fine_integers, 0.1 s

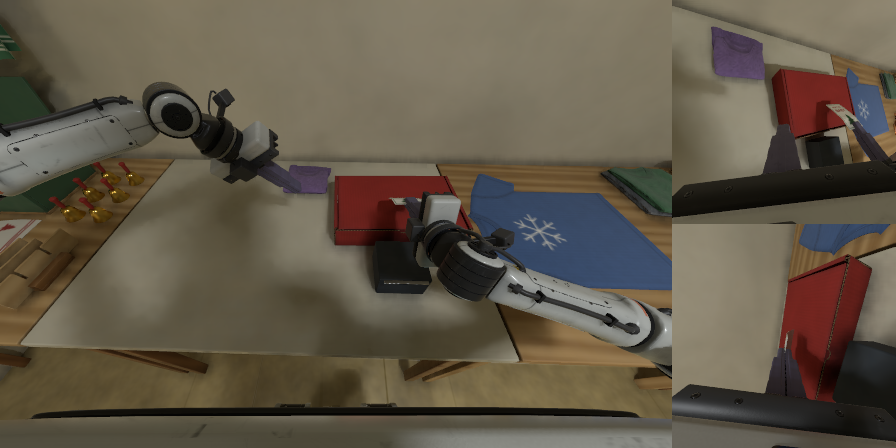R 523 -177 171, 91 -1 -42, -42 1 -91, 0. L 552 95 198, 31 -51 -80, -3 -85 53, 0. Base. Head 0 50. Camera 148 0 543, 64 0 -77, 0 -100 0
52330,-17711,17088,-15148,15368,-9798,4,55233,9540,19818,25463,813,4153,0,0,0,0,-15,8717

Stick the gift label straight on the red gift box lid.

52278,-17701,17139,-15140,15359,-9805,0,55173,9533,19861,25457,807,4159,0,4257,-1,-5,-20,8700
